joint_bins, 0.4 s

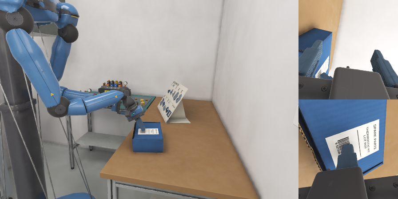R joints -33 12 90 -15 -78 -59, 549 22 94, 47 1 -88, 88 3 47, 0. L joints -7 -30 113 108 9 -17, 464 201 166, 99 3 -16, 16 0 99, 94. Torso joints 793. Base. Camera 582 -922 507, 0 97 -25, 100 1 3

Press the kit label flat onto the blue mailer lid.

126 124 127 127 133 131 0 129 129 127 132 127 124 255 128 128 128 128
